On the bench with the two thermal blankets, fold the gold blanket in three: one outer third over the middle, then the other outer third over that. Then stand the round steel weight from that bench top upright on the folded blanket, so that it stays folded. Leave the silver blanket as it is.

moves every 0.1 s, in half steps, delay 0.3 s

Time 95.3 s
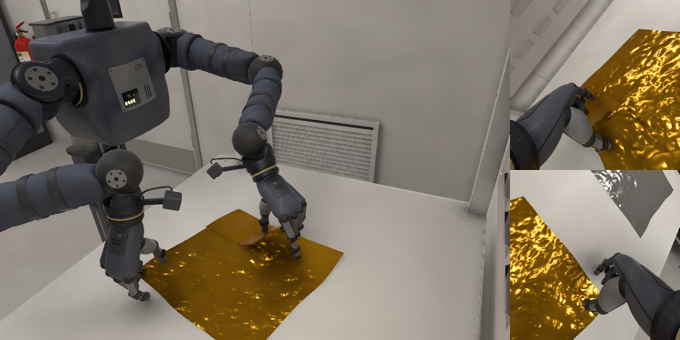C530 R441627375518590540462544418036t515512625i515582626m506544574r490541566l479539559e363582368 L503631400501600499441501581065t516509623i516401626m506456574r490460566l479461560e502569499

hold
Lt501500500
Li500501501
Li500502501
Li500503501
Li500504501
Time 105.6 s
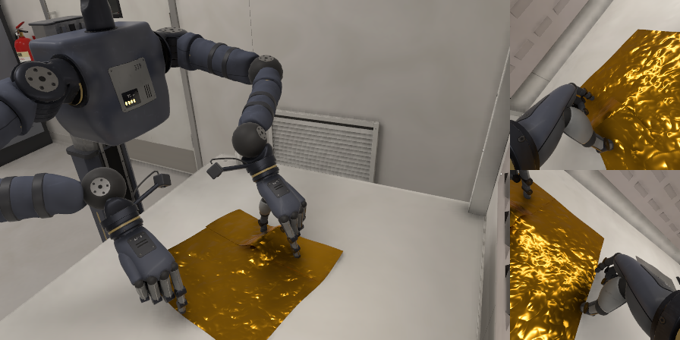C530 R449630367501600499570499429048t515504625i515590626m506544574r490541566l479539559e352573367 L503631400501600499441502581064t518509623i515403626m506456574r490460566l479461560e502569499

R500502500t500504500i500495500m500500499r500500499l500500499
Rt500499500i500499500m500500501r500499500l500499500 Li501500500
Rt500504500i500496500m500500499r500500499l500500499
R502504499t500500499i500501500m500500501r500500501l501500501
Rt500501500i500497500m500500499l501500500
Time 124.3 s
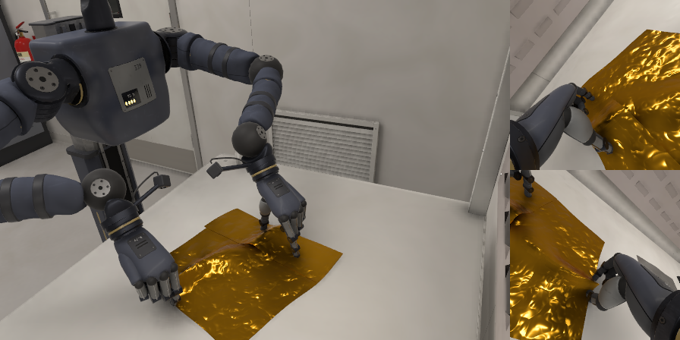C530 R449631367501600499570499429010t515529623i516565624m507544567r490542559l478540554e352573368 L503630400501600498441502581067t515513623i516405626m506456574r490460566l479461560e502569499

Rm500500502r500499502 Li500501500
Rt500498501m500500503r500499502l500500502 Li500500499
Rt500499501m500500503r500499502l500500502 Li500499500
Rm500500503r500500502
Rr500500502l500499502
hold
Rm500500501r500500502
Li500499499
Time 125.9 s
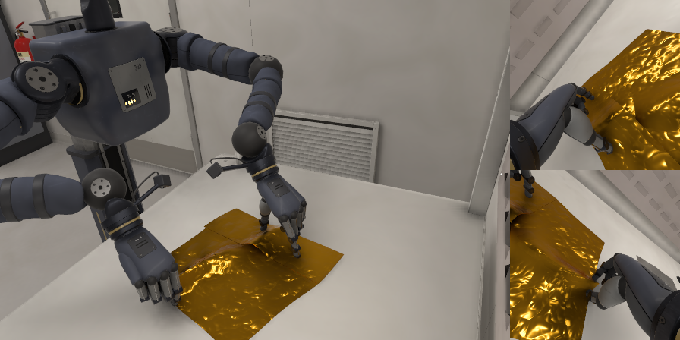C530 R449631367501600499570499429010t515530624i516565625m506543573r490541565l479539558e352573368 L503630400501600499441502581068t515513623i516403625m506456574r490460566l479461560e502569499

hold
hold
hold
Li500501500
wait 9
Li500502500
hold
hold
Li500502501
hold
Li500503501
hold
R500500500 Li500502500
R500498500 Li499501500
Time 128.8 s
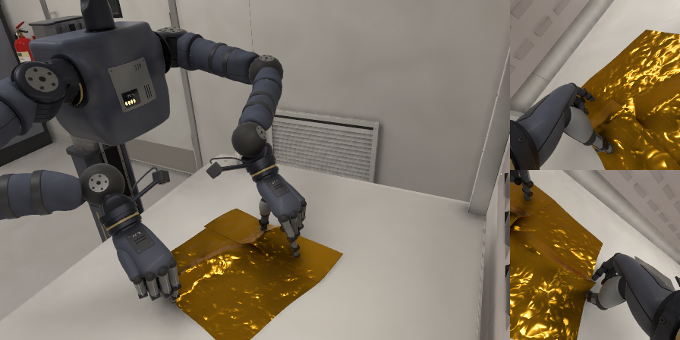C530 R449626367501600499570499429017t515524624i515570625m506543574r491540566l479539559e352571367 L503630400501600498441502581067t515513623i515405626m506456574r490460566l479461560e502569499

R498488497511532504500
R496494498511534504500t500497500i499503500 Li500499500
R496498498511534504500
R495500497511534504500t500498500i500502500
R495500497511534504500 Li500499499
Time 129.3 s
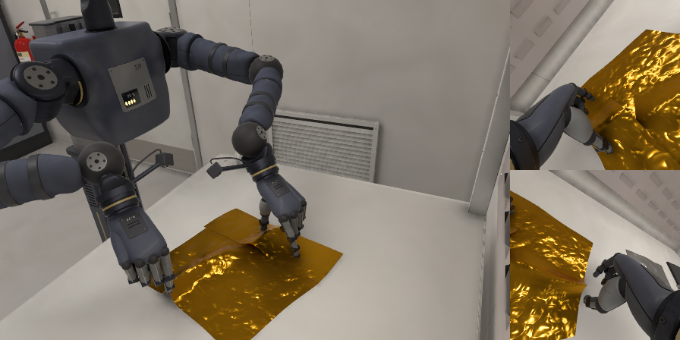C530 R448619367500600506554506416027t515517624i515577625m506543574r490540566l479539559e356572366 L503630400501600498441502581068t515513623i515404626m506456574r490460566l479461560e502569499

R496502498511534504500t500498500i500502500
R496504498511534504500i500501500 Li500498499
R496504498511534504500t500498500i500502500
R496504498512534503500 Li501500500
R497504500512534503500t500498500i500502500 Li501501501
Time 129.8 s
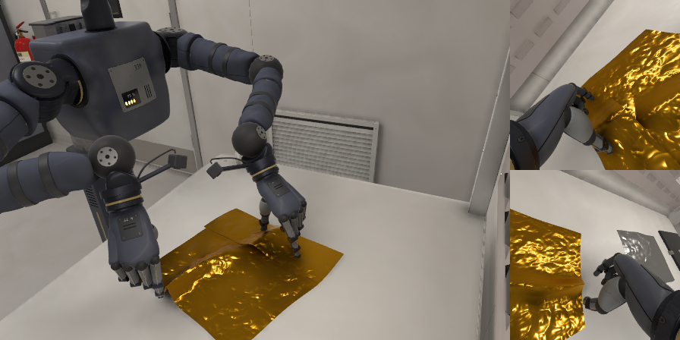C530 R447619367500599517525516404031t515515624i515579625m506543574r490540566l479539559e362576366 L503630400501600498441502581068t515513623i515403625m506456574r490460566l479461560e502569499

R497506500512534503500 Li501502501
R498508501512534503500 L500500500t500499500i500503501
R498510501513532500500
R501512502513532500500
R501514502514534499500
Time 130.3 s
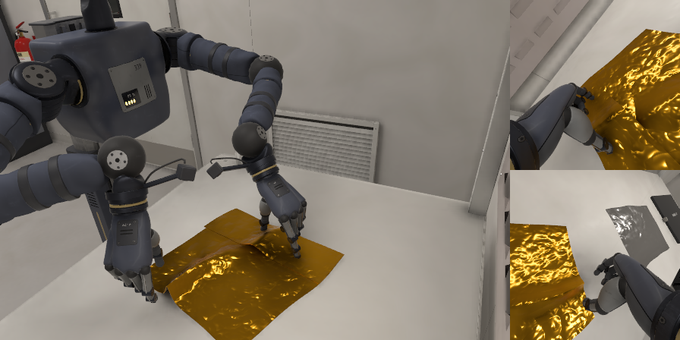C530 R446620367504596526496526404035t515513624i515581625m506543574r490540566l479539559e366578366 L503630400501600499441502581069t515513623i516402626m506456574r490460566l479461560e502569499

R502518506516532498500e504498499
R503522508515530496500e499494498
R505518506512526496500
R504516505509518498500
R502510503506510498500
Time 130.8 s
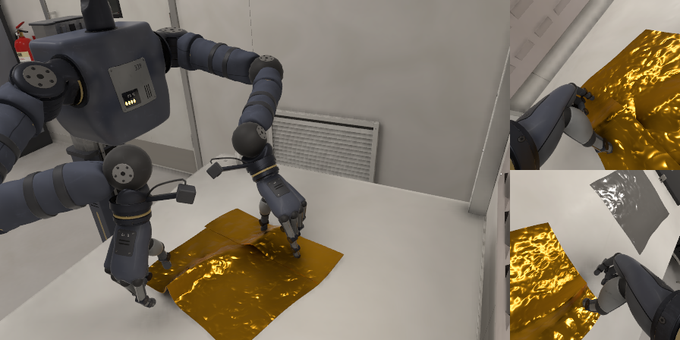C530 R447624368516592537466540415035t515512624i515582625m506543574r490540566l479539559e368580366 L503630399501600498441502581067t515512623i516403626m506456574r490460566l479461560e502569499

hold
R500500500500502500500
hold
hold
hold
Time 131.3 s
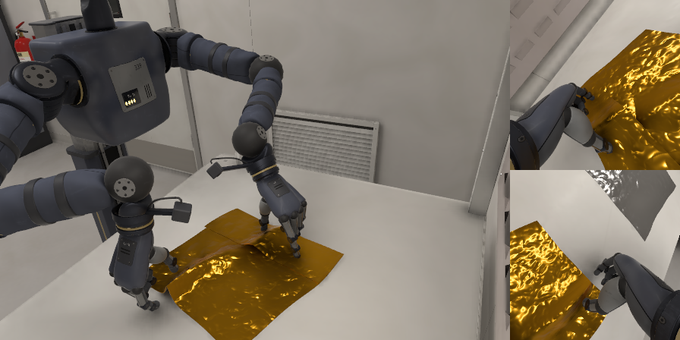C530 R448627369522589540457546422035t515512624i515582625m506543574r490540566l479539559e368581367 L503630400501600498441502581067t515512623i516403626m506456574r490460566l479461560e502569499

Li500501500
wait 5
Li500502500
hold
Li500502501
Li500502501
hold
hold
hold
hold
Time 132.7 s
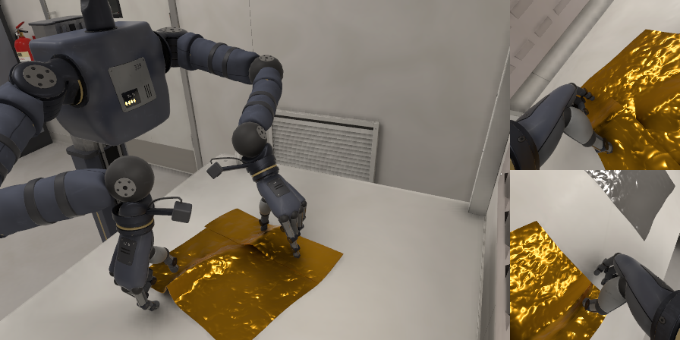C530 R448627369522589540457545422035t515512624i515582625m506543574r490540566l479539559e368581367 L503630400501600498441502581067t515512623i516404626m506456574r490460566l479461560e502569499

Li500501500
hold
Li499500500
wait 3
Li501500500
Li501499500
hold
hold
Li500499499
hold
Li500498499
Li500499500
hold
Li500502501
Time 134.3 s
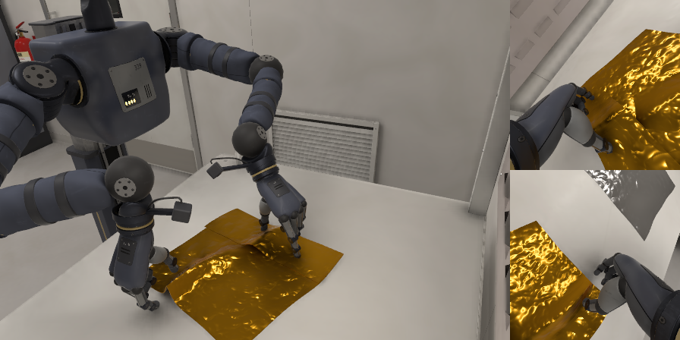C530 R448627369522589540457545422035t515512624i515582625m506543574r490540566l479539559e368581367 L503630400501600499441502581068t515512623i516401625m506456574r490460566l479461560e502569499

hold
Li500502500
Li500502500
hold
Li500502501
hold
Li500503501
hold
Li500502500
Li500501500
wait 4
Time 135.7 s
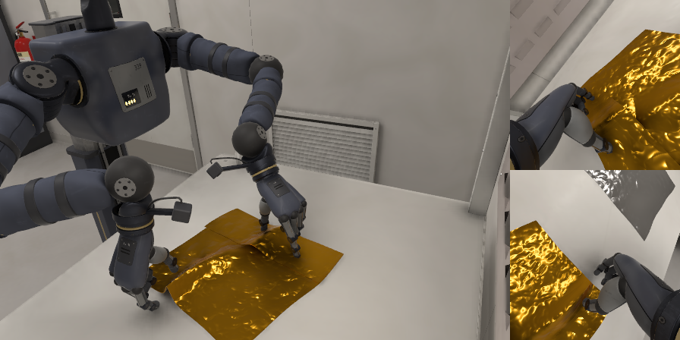C530 R448627369522589540457545422035t515512624i515582625m506543574r490540566l479539559e368581367 L503630400501600498441502581067t515512623i516403626m506456574r490460566l479461560e502569499

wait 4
Li501500500
hold
R502498503
R511498507
R518496514 Li500501500
R521496517
R519498521e522498498
R517500522e518494496
R517498522e519496498
R517500522e519496498 Li499502501
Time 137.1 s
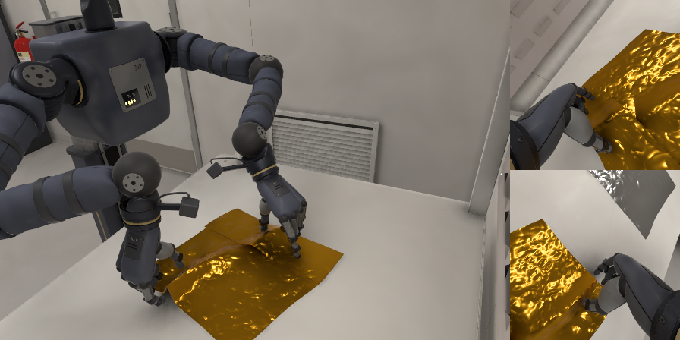C530 R451626372522589540457545422035t515512624i515582625m506543574r490540566l479539559e371582367 L503630400501600498441502581067t515512623i516403626m506456574r490460566l479461560e502569499

R515498519t500501500i500499500e516494498
R509492511t501506500i501494500m500500499e510492497
R504486505t500504500i500496500m500501500e505488496 Li500502500
R501482502t500508499i500493499e503482495 Li500501500
R500482503t501517497i501484497m500500497r500500498l500500498e501482494
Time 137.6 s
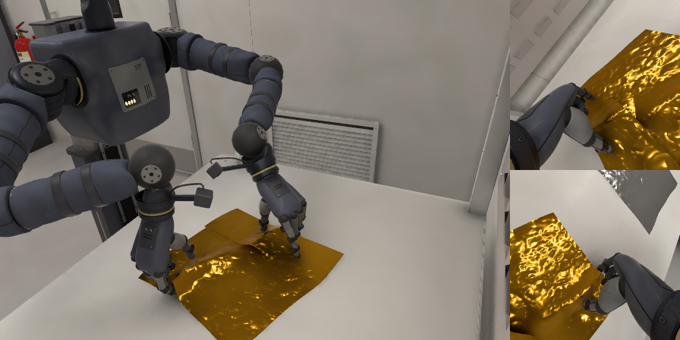C530 R455626377522589540457545422034t515513624i515581625m506543574r490540566l479539559e377580366 L503630399501600498441502581067t515512623i515404626m506456574r490460566l479461560e502569499

R497484505t500503500i500496500m500499500r499500500l500500501 Li500499500
R491488507t501509499i501490499m500500499r500501498l500500499
R482496512t499495501i499505501m500500502r500500502l500500501 Li501499500
R474502518i499503501
R467502523t500502500i500498500m500500501r500500501
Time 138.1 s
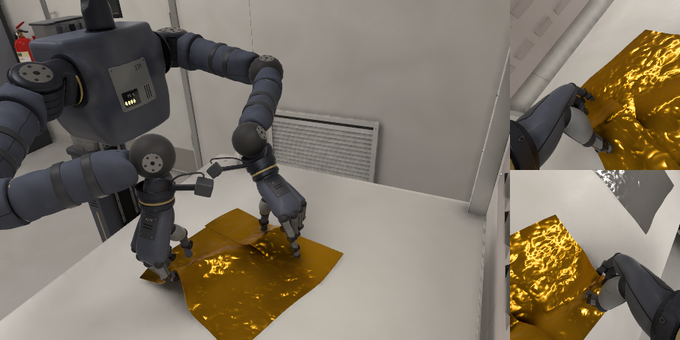C530 R455621378522589539457545422016t515525623i516569624m506543573r490540565l479539559e377577365 L503630400501600498441502581067t515512623i515403626m506456574r490460566l479461560e502569499

R466502525t500502501i500497501m500500501 Li500499499
R464502526t501508499i501493499m500501500 Li500498499
R466502527t501516496i502485496m500500497r500500497l501500497
R467502526t500503499i500496499m500501500r499500500l501500500
R470502524t500507498i500492498m500500498r500500498l500501499 Li500501500
